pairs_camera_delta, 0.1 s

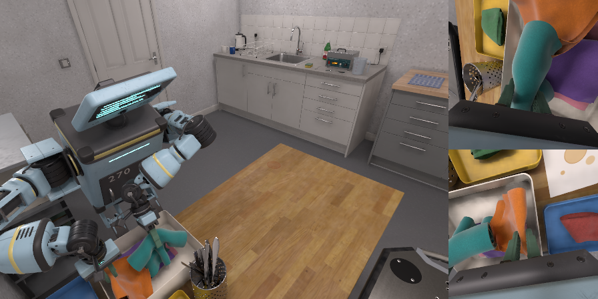R -365 406 784, 9 81 58, -69 47 -55, 13. L -244 333 876, 34 92 17, -56 5 83, 32. Base. Camera 1651, -4 -84 -54

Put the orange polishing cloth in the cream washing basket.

R: position x=-4 y=+0 z=+6 rotation rx=-0.7 ry=-0.1 rz=+0.2 grip=-3 | L: position x=-8 y=-1 z=+10 rotation rx=+0.4 ry=-0.6 rz=-0.1 grip=-1
